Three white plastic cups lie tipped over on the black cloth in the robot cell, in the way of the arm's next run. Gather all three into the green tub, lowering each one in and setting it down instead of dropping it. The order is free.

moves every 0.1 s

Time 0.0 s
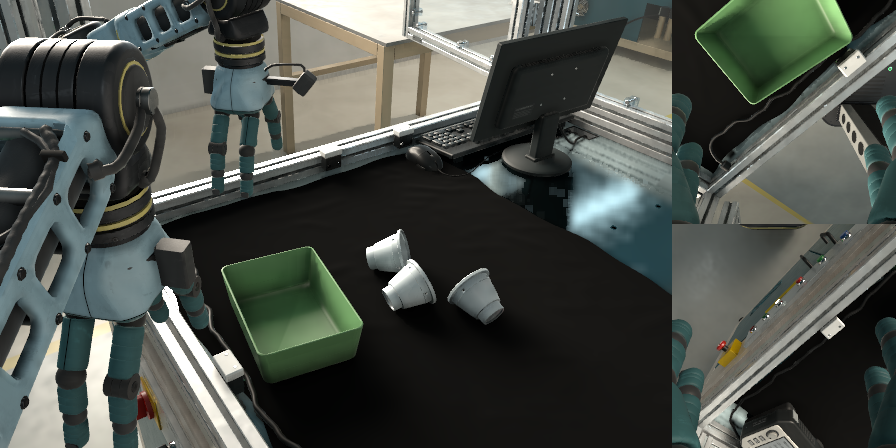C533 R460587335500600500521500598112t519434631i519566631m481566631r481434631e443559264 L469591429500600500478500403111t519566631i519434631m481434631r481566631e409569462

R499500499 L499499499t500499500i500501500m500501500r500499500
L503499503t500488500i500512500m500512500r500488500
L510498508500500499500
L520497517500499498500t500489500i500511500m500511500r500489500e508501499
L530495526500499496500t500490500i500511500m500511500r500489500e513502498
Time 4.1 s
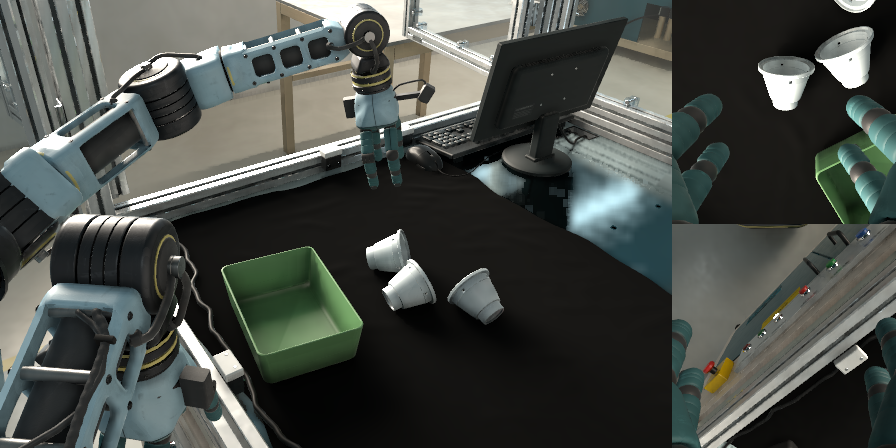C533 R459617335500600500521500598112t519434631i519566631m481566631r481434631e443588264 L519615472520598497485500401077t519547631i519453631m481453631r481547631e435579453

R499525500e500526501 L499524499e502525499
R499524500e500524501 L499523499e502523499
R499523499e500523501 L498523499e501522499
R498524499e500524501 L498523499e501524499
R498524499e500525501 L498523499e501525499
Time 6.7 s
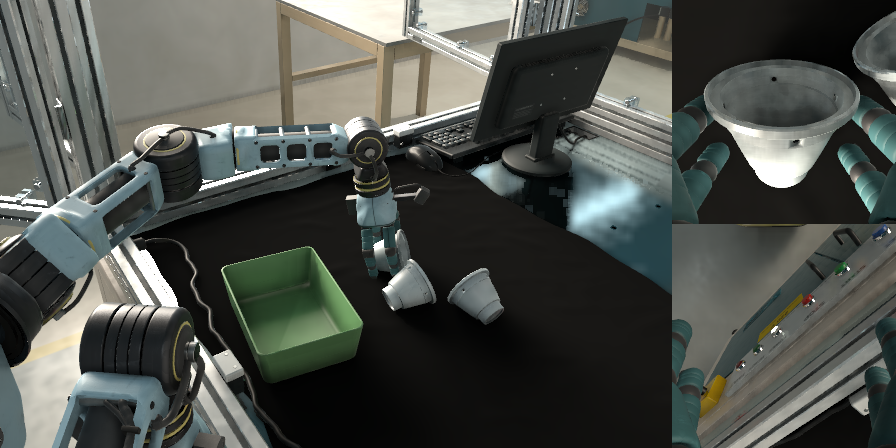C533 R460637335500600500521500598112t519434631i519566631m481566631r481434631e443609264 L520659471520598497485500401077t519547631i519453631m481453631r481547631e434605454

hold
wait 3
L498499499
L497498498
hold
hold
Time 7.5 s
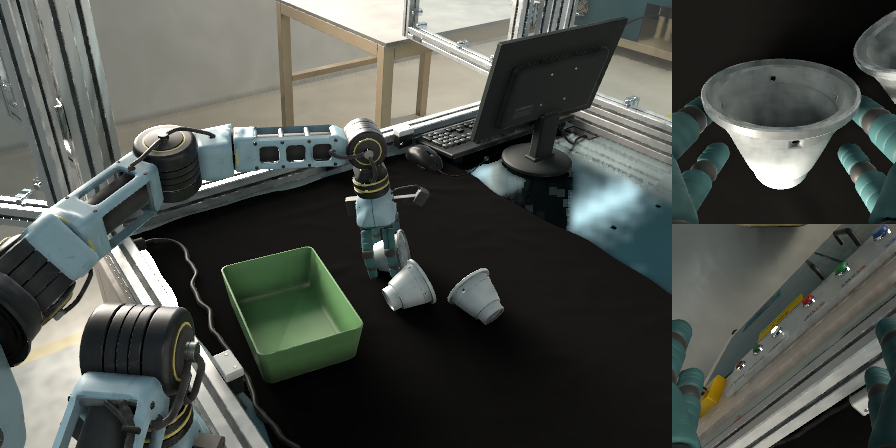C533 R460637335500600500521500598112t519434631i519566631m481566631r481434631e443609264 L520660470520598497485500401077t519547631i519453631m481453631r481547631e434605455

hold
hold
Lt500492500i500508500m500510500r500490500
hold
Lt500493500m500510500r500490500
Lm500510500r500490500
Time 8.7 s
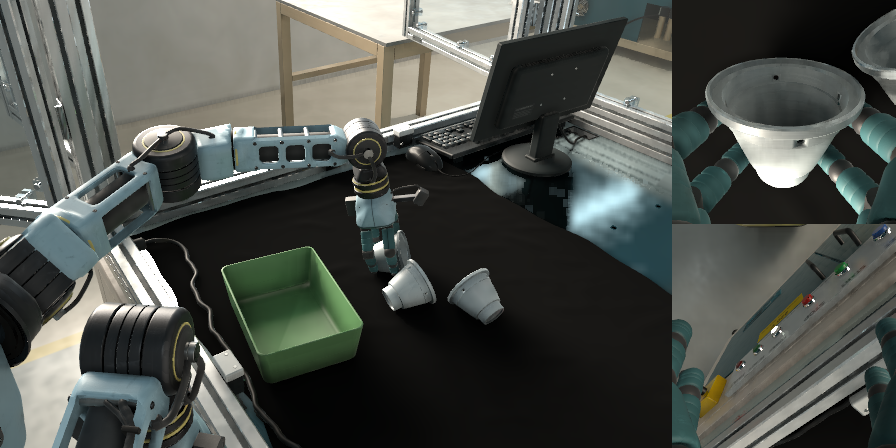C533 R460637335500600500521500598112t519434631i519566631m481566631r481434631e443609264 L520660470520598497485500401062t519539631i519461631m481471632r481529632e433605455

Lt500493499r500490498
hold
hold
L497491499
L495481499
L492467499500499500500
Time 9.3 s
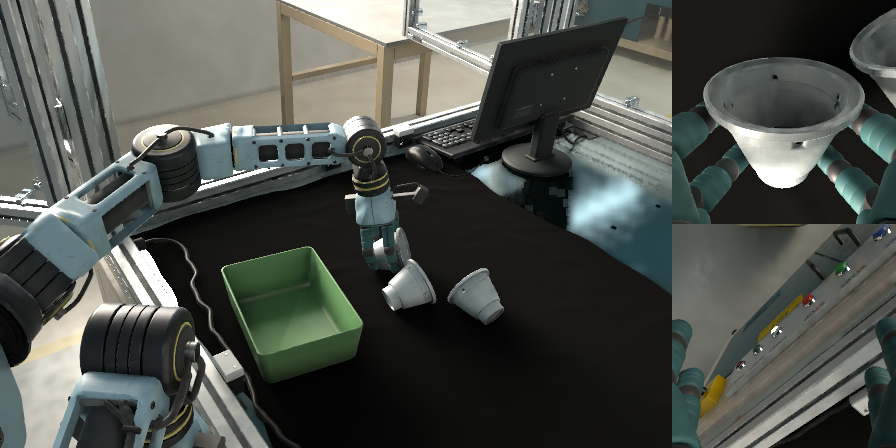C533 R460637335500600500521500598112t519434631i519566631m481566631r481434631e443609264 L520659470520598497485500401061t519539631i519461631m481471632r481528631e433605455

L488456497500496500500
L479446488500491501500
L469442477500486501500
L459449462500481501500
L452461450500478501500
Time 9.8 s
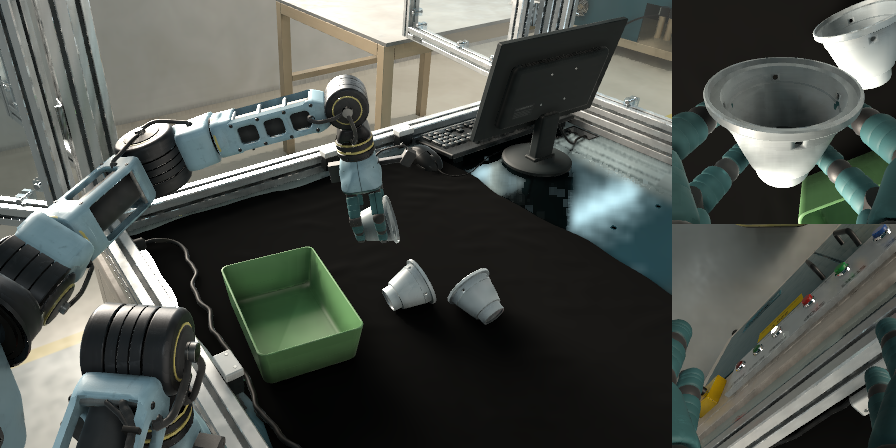C533 R460637335500600500521500598112t519434631i519566631m481566631r481434631e443609264 L511638465520598499497500400061t519539631i519461631m481471632r481528631e426606458

L450476443500476501500
L451486441500476501500
L454495444500478501500
L457501448499482501500
L462504456499486501500
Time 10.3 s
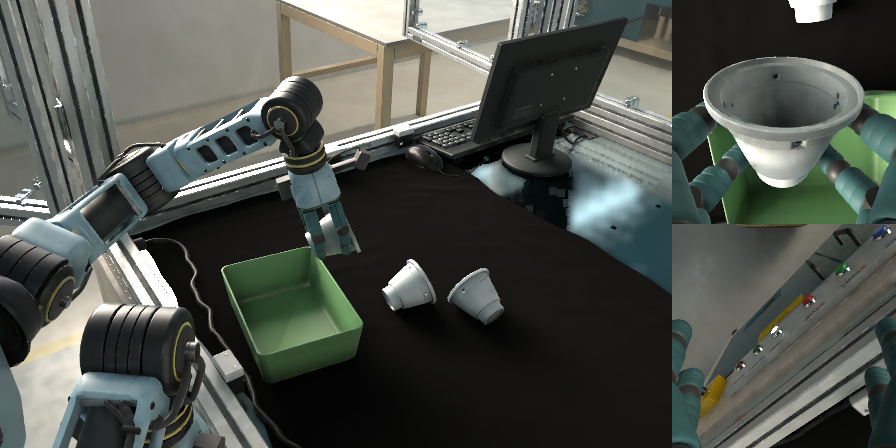C533 R460637335500600500521500598112t519434631i519566631m481566631r481434631e443609264 L492632443520598507528501404061t519538631i519461631m481471632r481528631e420618460

L469506464499489501500e494508501
L477508474e494503501
L484509481499496502500
L491507489
hold
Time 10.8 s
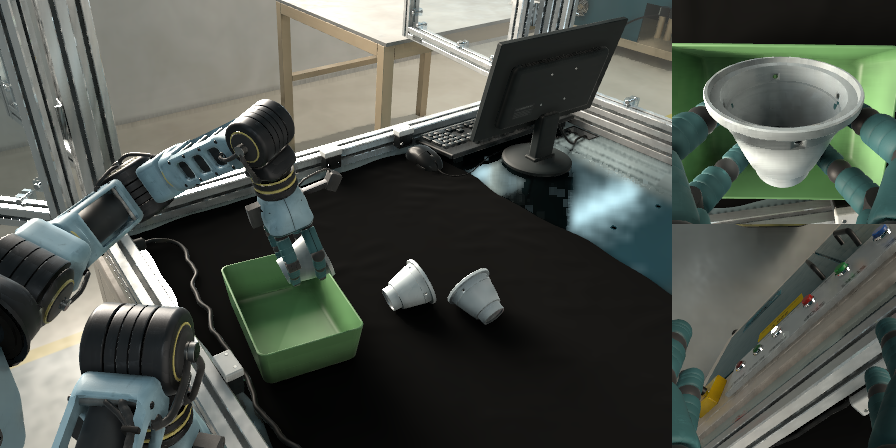C533 R460637335500600500521500598112t519434631i519566631m481566631r481434631e443609264 L483635432519598508538500407061t519538631i519461631m481471632r481528631e417621461

hold
hold
hold
L499509500
L499519501500499501500
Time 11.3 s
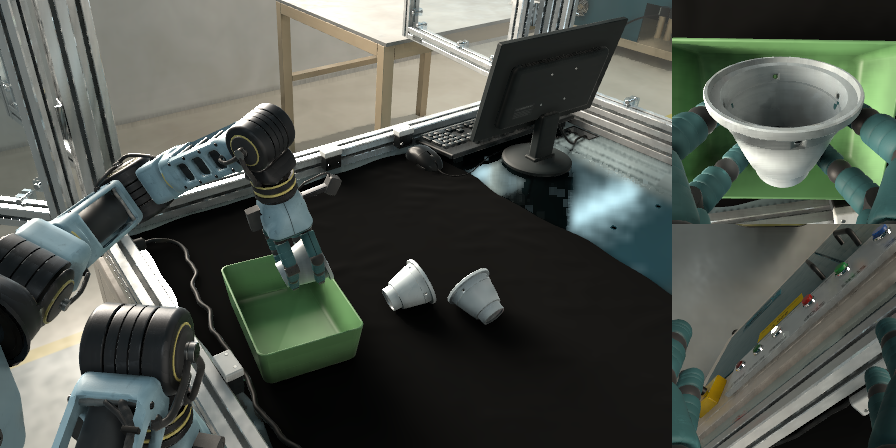C533 R460637335500600500521500598112t519434631i519566631m481566631r481434631e443609264 L483636432518598508538500407061t519538631i519461631m481471632r481528631e417621461

L499531501
L500538501499499501500
L500540500
L500538499
L500531499
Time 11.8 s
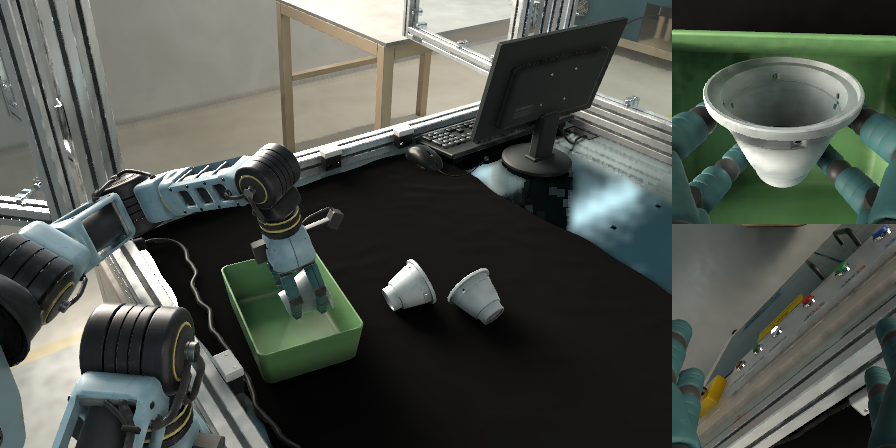C533 R460637335500600500521500598112t519434631i519566631m481566631r481434631e443609264 L483651432517598507539500408061t519538631i519461631m481471632r481528631e413628461

L499525499
L498518500
L498513500
hold
hold
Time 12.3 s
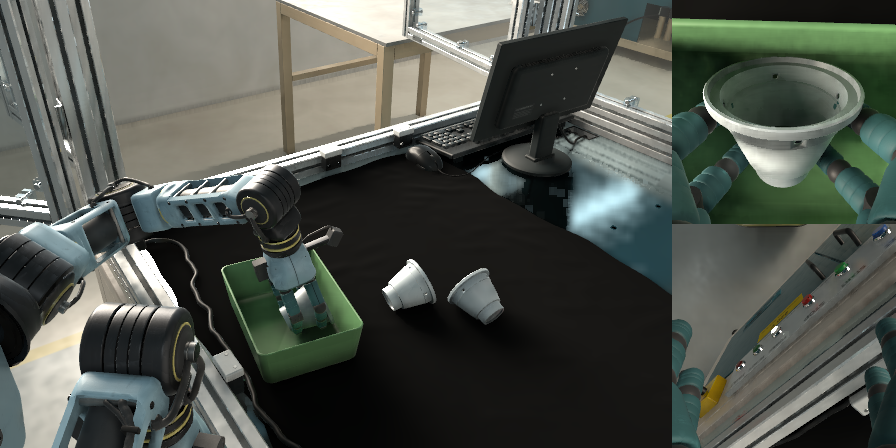C533 R460637335500600500521500598112t519434631i519566631m481566631r481434631e443609264 L483659432517598507539500408061t519538631i519461631m481471632r481528631e411631460

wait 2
Lt500500501i500501500m500502500r500499500
Lt500501500i500501500m500501500r500501500
Lt500502500i500498500m500498500r500502500
Lt500503500i500496500m500496500r500504500
Lt500508500i500491500m500485499r500514499
Lt500506500i500493500r500514499
Lt500501500i500499500m500490499
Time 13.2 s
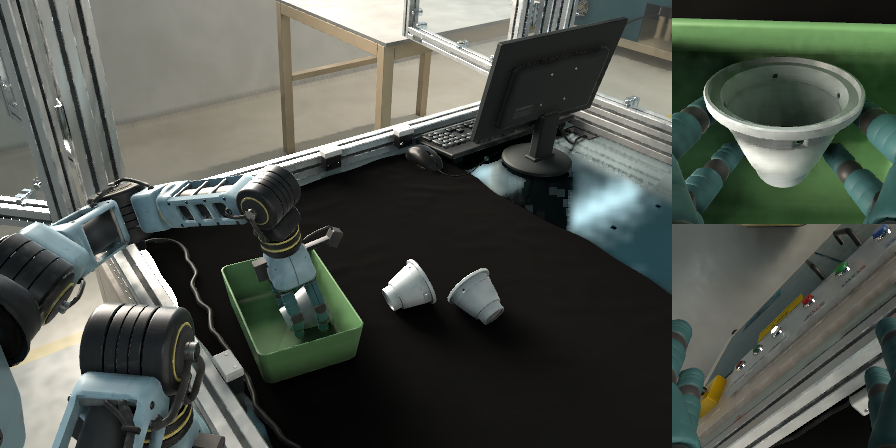C533 R460637335500600500521500598112t519434631i519566631m481566631r481434631e443609264 L483659432517598507539500408076t519546631i519454631m481460631r481539631e411631460

Lr500505500
L498494499i500503500
L495483499
L491466497500499500500t500499500
L486449494
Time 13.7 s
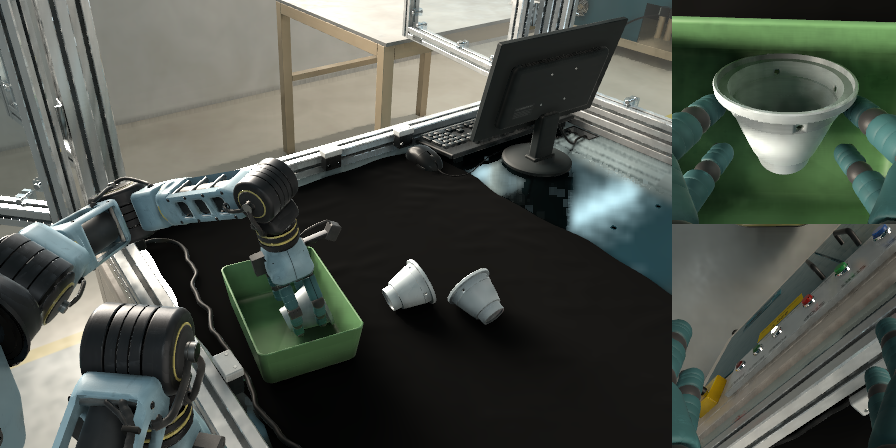C533 R460637335500600500521500598112t519434631i519566631m481566631r481434631e443609264 L482655432517598507539500408072t519544631i519456631m481456631r481544631e411631460

L493440492500493499500
L510440493499482497500
L531450496498472495500
L547465497497465494500
L553480499496463492500
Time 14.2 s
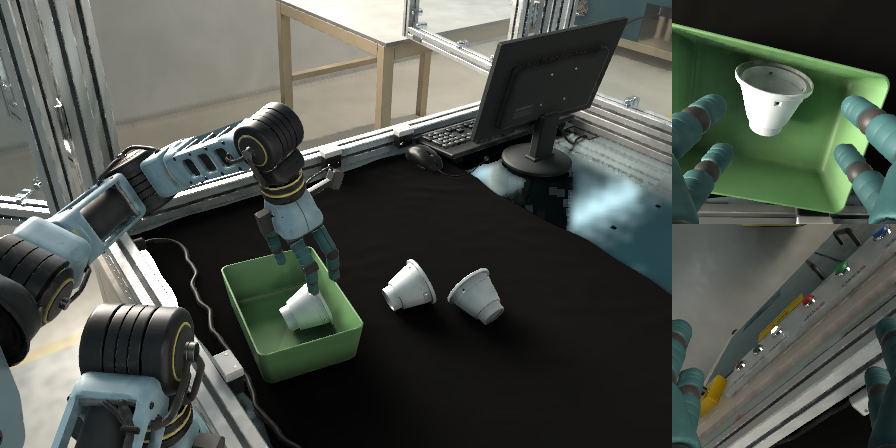C533 R460637335500600500521500598112t519434631i519566631m481566631r481434631e443609264 L488634430519598510561496420071t519544631i519456631m481456631r481544631e421615460

L554491500496462491500
L552496501495462490500e524466486
L549498503495462489500
L549499503494462489500
L551500502494462488500
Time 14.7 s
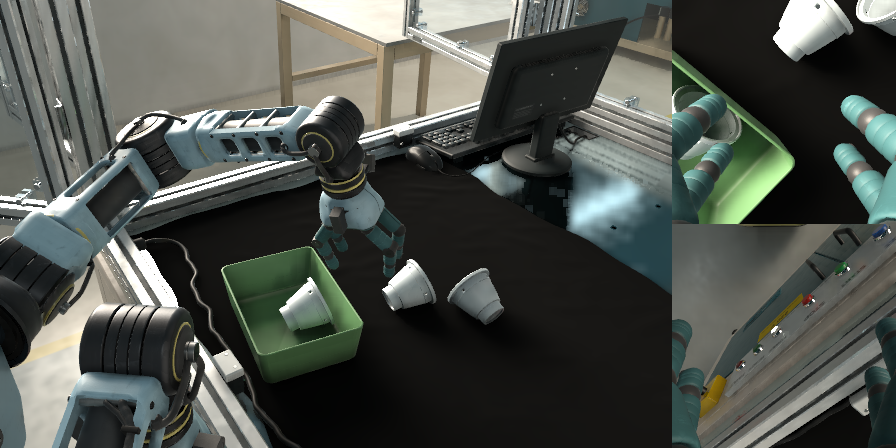C533 R460637335500600500521500598112t519434631i519566631m481566631r481434631e443609264 L509631431523596515591484463071t519544631i519456631m481456631r481544631e431599455

L553500501494462488500
L555500500494463488500
L555501500494464488500
L555504499494466488500e536490466
L551507500494470488500
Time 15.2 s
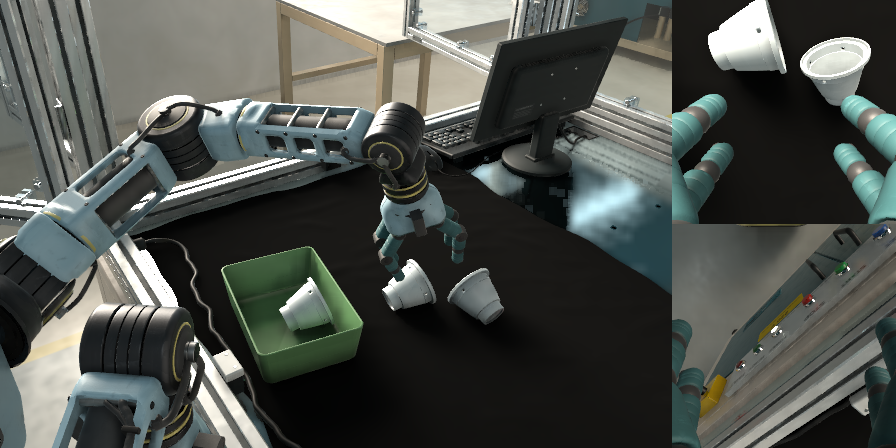C533 R460637335500600500521500598112t519434631i519566631m481566631r481434631e443609264 L531632431528594520594469514071t519544631i519456631m481456631r481544631e444590442

L545509502495475490500
L535510504496482492500
L525510505498489494500
L514509504499494496500
L507505503
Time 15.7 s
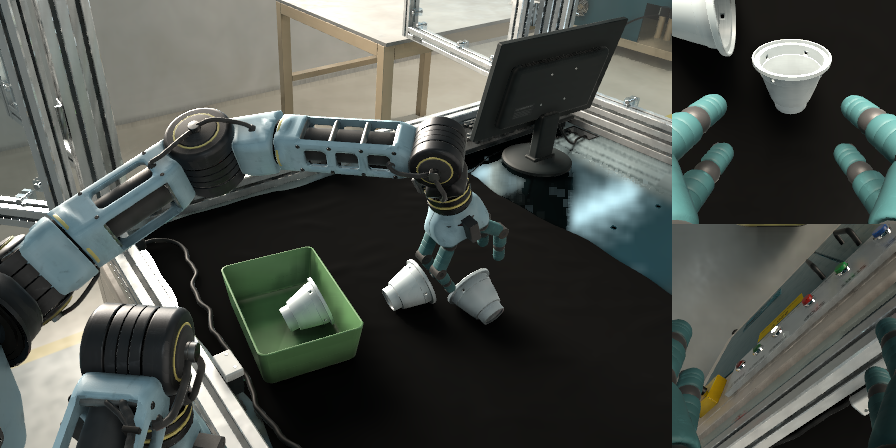C533 R460637335500600500521500598112t519434631i519566631m481566631r481434631e443609264 L546636432531593522584463539071t519544631i519456631m481456631r481544631e453590433

hold
hold
hold
hold
L504509500t500502500i500498500m500498500r500502500
L510520501
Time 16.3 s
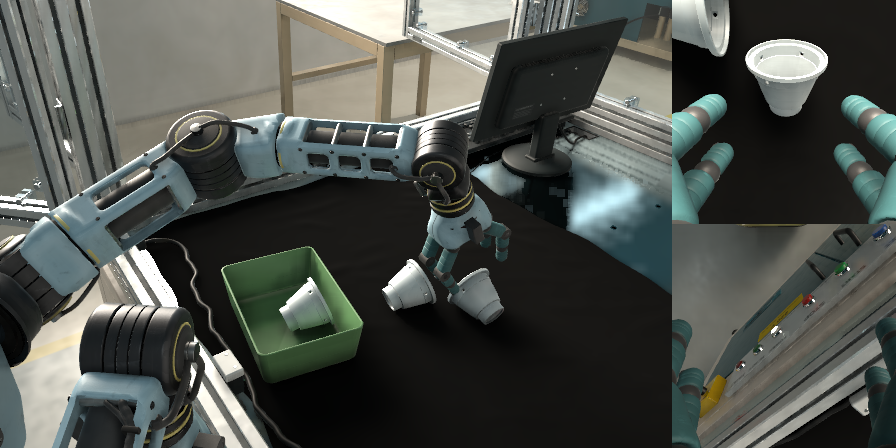C533 R460637335500600500521500598112t519434631i519566631m481566631r481434631e443609264 L547637432532592522584462539071t519544631i519456631m481456631r481544631e454591432

L515532502
L516539504
L514540507
L511537509500500500500e513513483
L508531509e512507482
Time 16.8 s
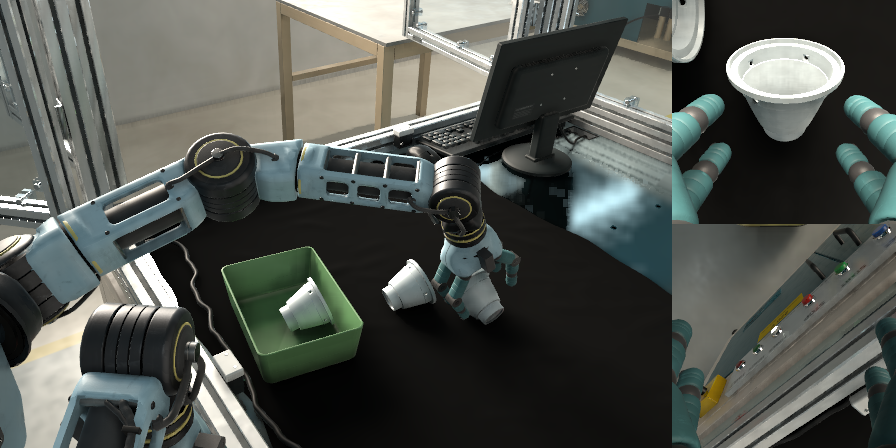C533 R460637335500600500521500598112t519434631i519566631m481566631r481434631e443609264 L553650434531592522584462539074t519545631i519455631m481455631r481545631e460597427

L506524508e511503481
L504517506e509500482
L503511505e508501484
Le506501488
L500500502
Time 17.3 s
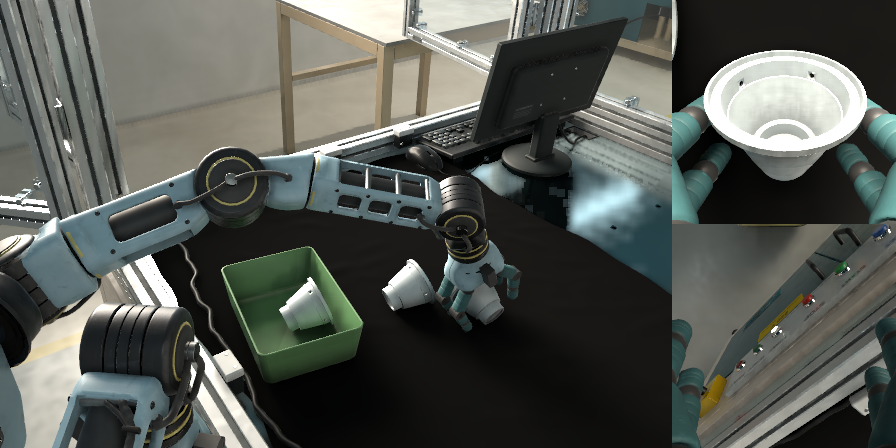C533 R460637335500600500521500598112t519434631i519566631m481566631r481434631e443609264 L556660437531593522584463540074t519545631i519455631m481455631r481545631e463597421

hold
hold
hold
hold
L498499499t500492500i500508500m500510500r500490500
hold
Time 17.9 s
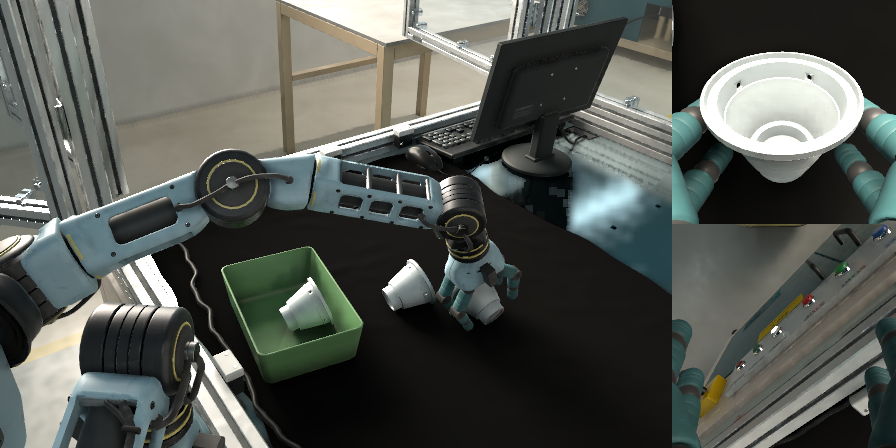C533 R460637335500600500521500598112t519434631i519566631m481566631r481434631e443609264 L556660438531592522584462540068t519542631i519457631m481458631r481542631e463597420

Lt500493500m500510500r500490500
Li500504500m500509500r500491500
Lt500496500i500506500m500508500r500492500
Lt500494500i500509500m500507500r500492500
Lt500493500i500510499m500507500r500493500
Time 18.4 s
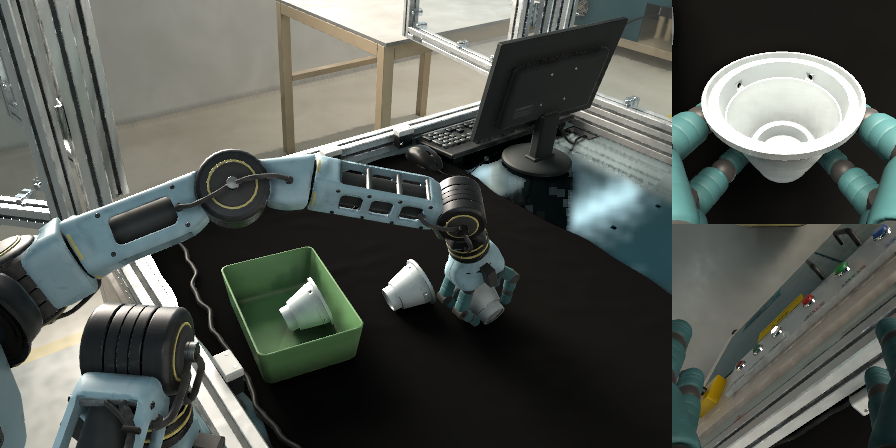C533 R460637335500600500521500598112t519434631i519566631m481566631r481434631e443609264 L556660438531592522584462540061t519538631i519461631m481470631r481530631e463597420

Lt500492500i500510499m500506500
Lt500491500m500507500r500494500
Li500510499m500508499r500491498
hold
hold
L497490497t500500499i500503500m500506499r500497499
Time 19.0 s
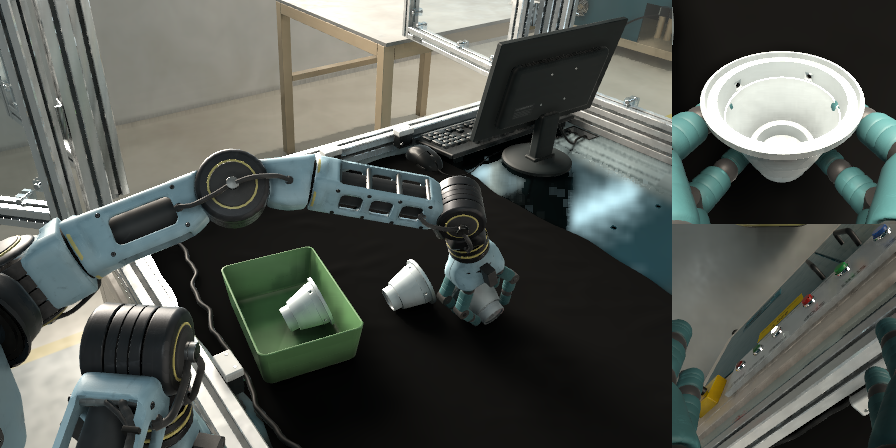C533 R460637335500600500521500598112t519434631i519566631m481566631r481434631e443609264 L556660438531592522584462540060t519537632i519461631m481470632r481528631e463597420

L495480495i500505500m500509498r500495499
L489464492499499500500t500499498i500508500m500510498r500493499
L482452490498497501500t500497499i500510500r500490498
L468443489496494503500t500495499i500510499m500510498
L453441490494491504500t500493500i500510499e467461523
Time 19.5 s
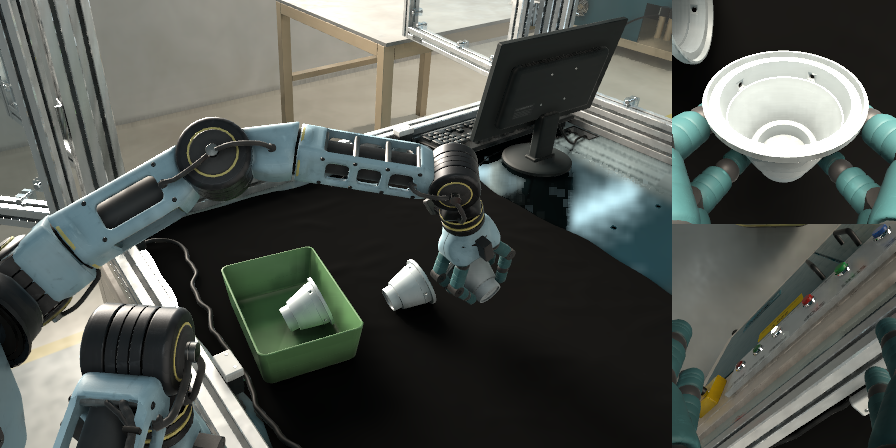C533 R460637335500600500521500598112t519434631i519566631m481566631r481434631e443609264 L551646435530593521583463542061t519539630i519462631m481472631r481529631e458588422

L438449493492489506500e457466535
L428462498491487507500e451475542
L422478502491486509500
L420490506490485510500
L417496507490484511500
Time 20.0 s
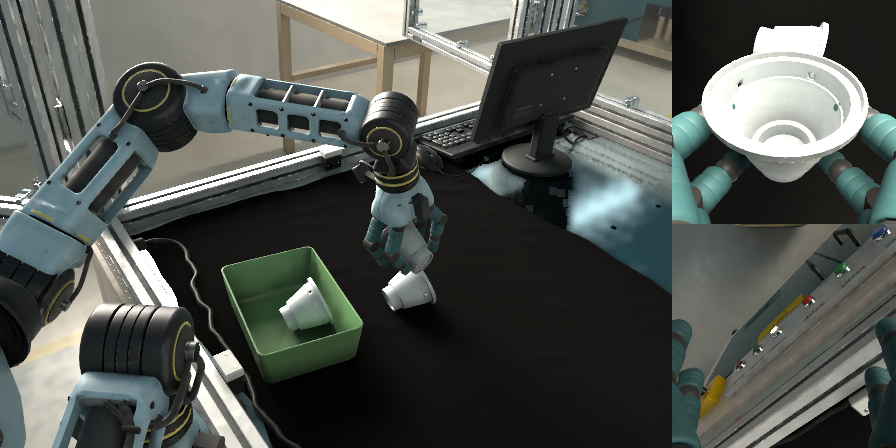C533 R459637335500600500521500598112t519434631i519566631m481566631r481434631e443609264 L524632434520597515576475560060t519538630i519462631m481472631r481529631e438577439

L416497507491484511500
L415497505492484511500
L417497504493485511500e447516529
L421499504493487511500e448514522
L427501505495489510500e449507513
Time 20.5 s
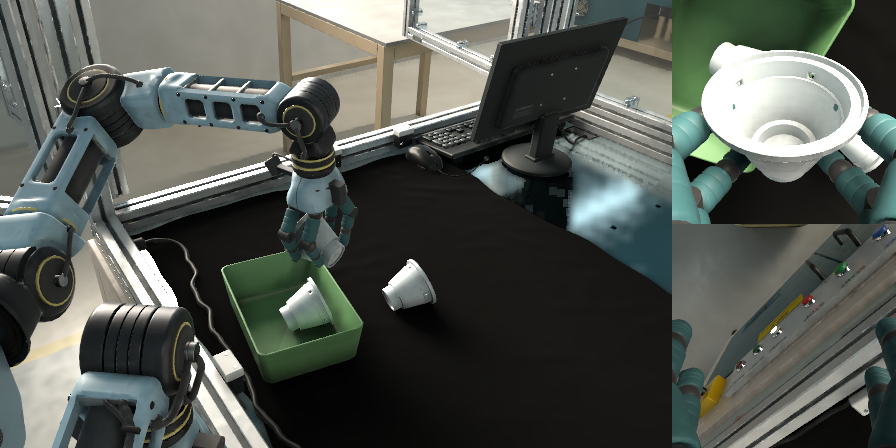C533 R460637335500600500521500598112t519434631i519566631m481566631r481434631e443609264 L491631437506600506564491577060t519538630i519462631m481472631r481528631e415583454

L437504506496491508500e453502506
L448506506497493507500
L461508505498495505500
L472509503
L483507501
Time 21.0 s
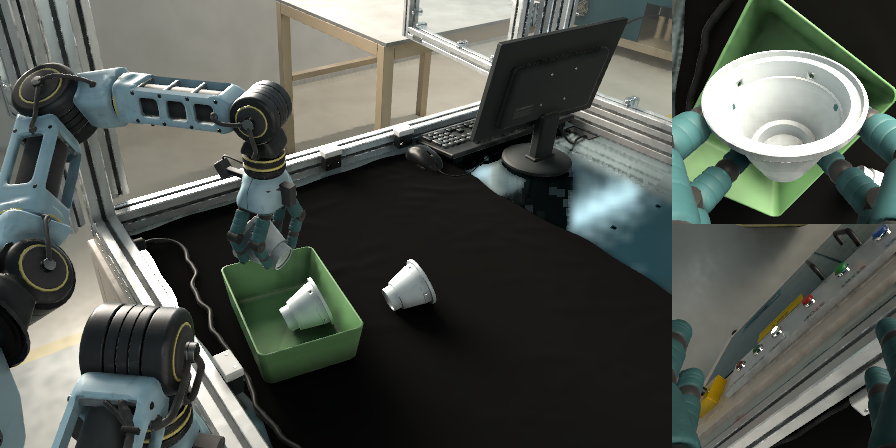C533 R460637335500600500521500598112t519434631i519566631m481566631r481434631e443609264 L471634439499600502557499582060t519538630i519462631m481472631r481528631e398582455

hold
hold
L498500499500500501500
hold
hold
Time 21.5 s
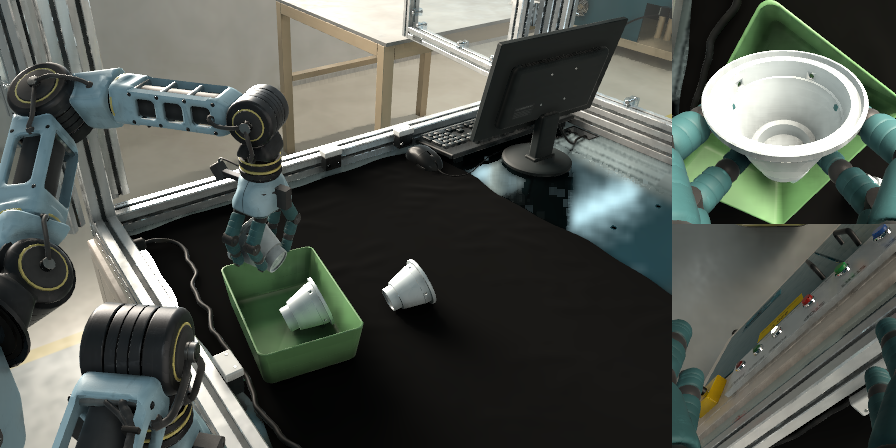C533 R460637335500600500521500598112t519434631i519566631m481566631r481434631e443609264 L470635439497600502557500582060t519538630i519462631m481472631r481528631e396582455

L499508500
L500519501500501500500
L501531501
L501538501
L501539501500501499500
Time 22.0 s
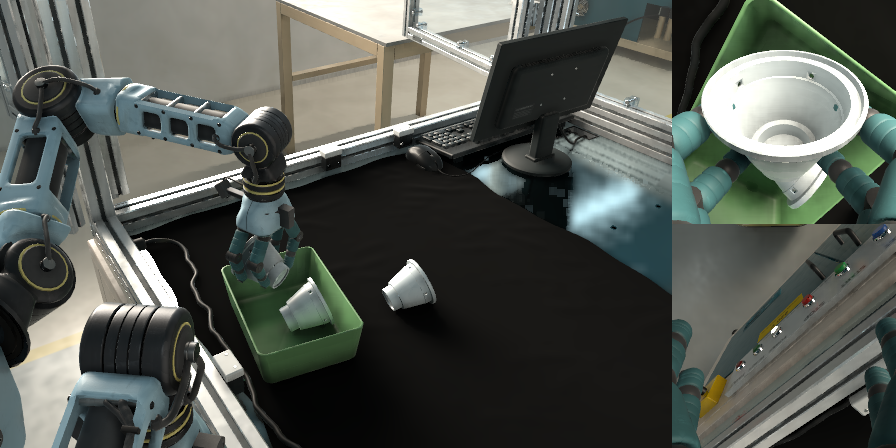C533 R460637335500600500521500598112t519434631i519566631m481566631r481434631e443609264 L470645440497600502557501582060t519538630i519462631m481472631r481528631e397583455

L499537500
L499531499
L498526499
L499520499500500500500
L499515499
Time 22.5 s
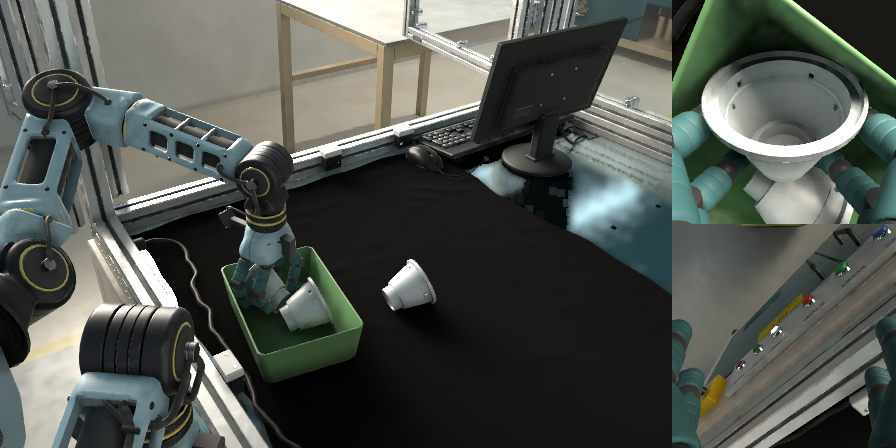C533 R460637335500600500521500598112t519434631i519566631m481566631r481434631e443609264 L470657440497600501558500582060t519538630i519462631m481472631r481528631e399585456

L499509499
hold
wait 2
Lt500499501i500501500m500502500r500498500
Lt500499500i500501500m500501500r500499500
Lt500501500i500499500m500499500r500501500
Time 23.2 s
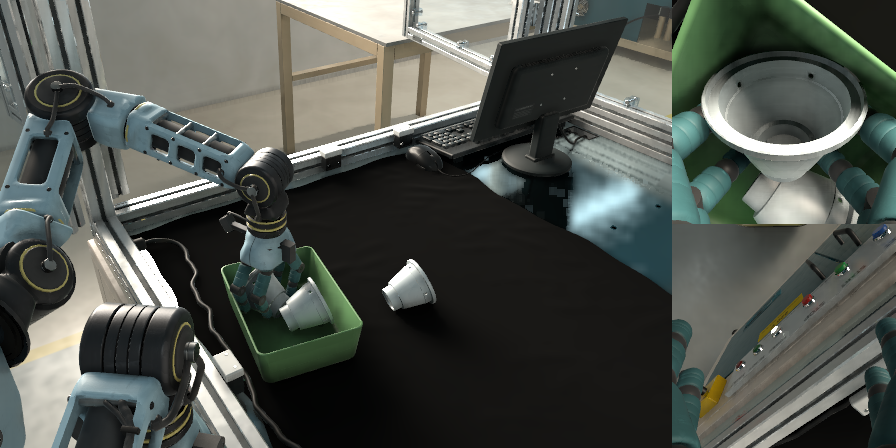C533 R460637335500600500521500598112t519434631i519566631m481566631r481434631e443609264 L470658440497600501558500582062t519539631i519461631m481471631r481529632e399585456

Lt500503500i500497500m500497500r500503500
Lt500505500i500495500m500495500r500505500
Lt500508500i500492500m500484500r500515500
Lt500503500m500487500r500513500
Lt500499500i500494499r500509499
L499497499t500498500m500497499
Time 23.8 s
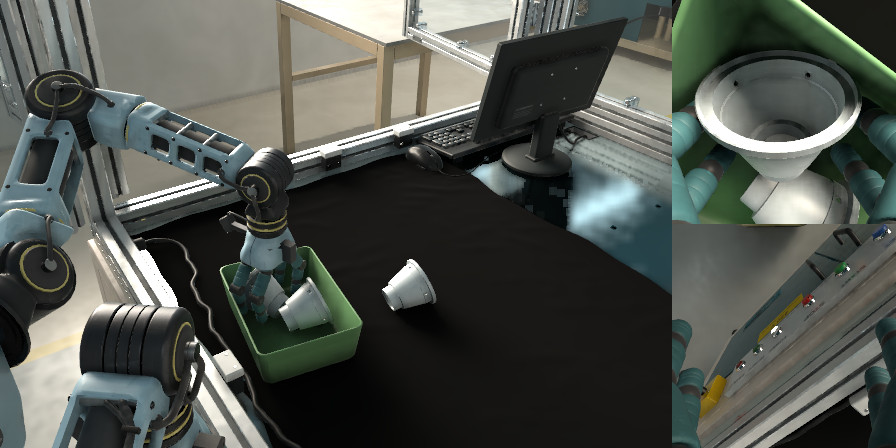C533 R460637335500600500521500598112t519434631i519566631m481566631r481434631e443609264 L470659440497600501558500582075t519545631i519453631m481457632r481543632e399585456

L501487498i500497499
L503474497
L507455495500499499500i500499500
L513443493500496499500i500504500
L526440493501486497500i500505500
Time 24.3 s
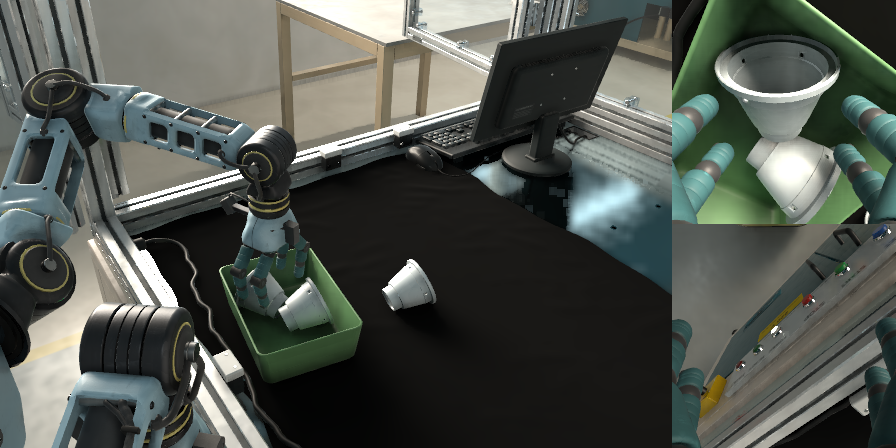C533 R460637335500600500521500598112t519434631i519566631m481566631r481434631e443609264 L473647438498600502557500582076t519544631i519452630m481457631r481543631e400585456

L539446495501475495500
L549461498501466492500
L554475501501461491500
L556487502500460490500
L556494503500460489500
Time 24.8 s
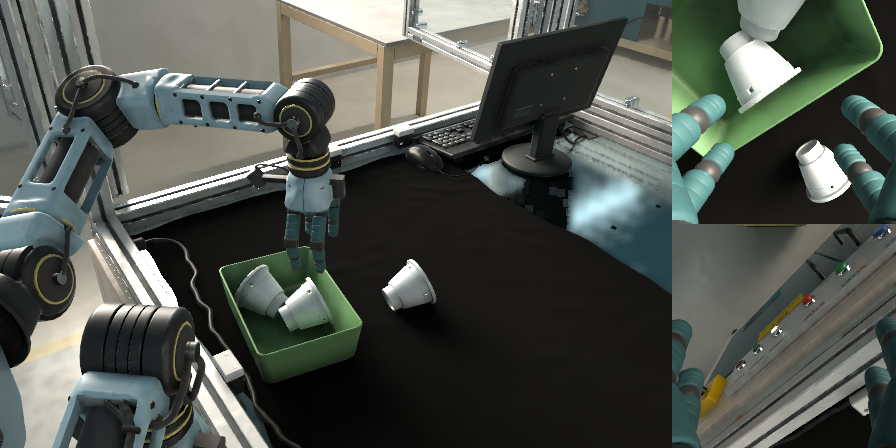C533 R460637335500600500521500598112t519434631i519566631m481566631r481434631e443609264 L492632438505600504517495598072t519544631i519456630m481457631r481543631e414583454

L558499504499461489500
L558503505498463489500
L553507505498468490500
L545510505498475491500
L531512504499483493500
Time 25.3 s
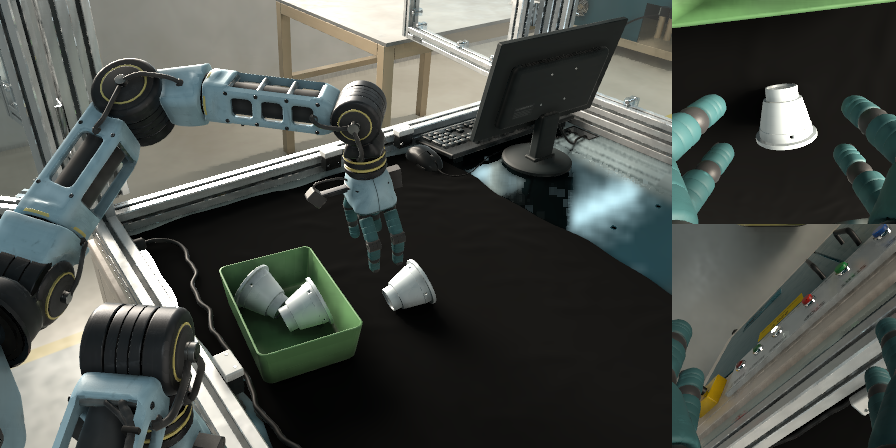C533 R460637335500600500521500598112t519434631i519566631m481566631r481434631e443609264 L513633440513599507472497596072t519544631i519456630m481457631r481543631e430578445

L519512503499490495500
L509509502
hold
hold
hold
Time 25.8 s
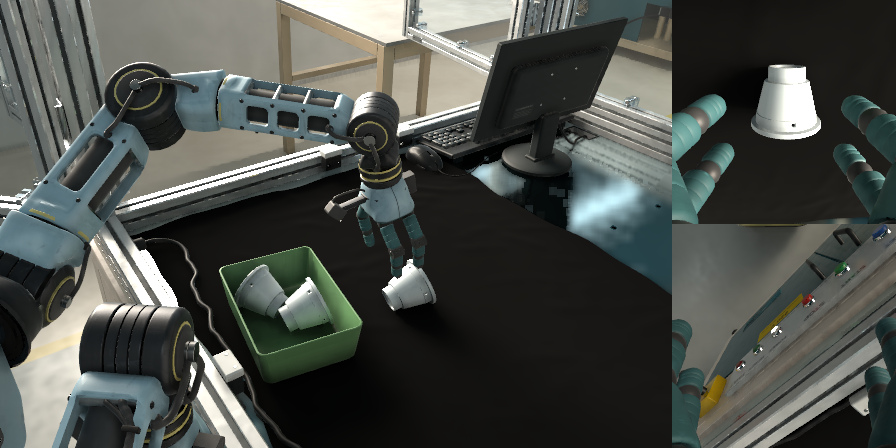C533 R460637335500600500521500598112t519434631i519566631m481566631r481434631e443609264 L520637441517598507461500592072t519544631i519456630m481457631r481543631e433578444

hold
L502509502t500503500i500497500m500496500r500504500
L506519504
L511530506m500497500r500503500
L514535507
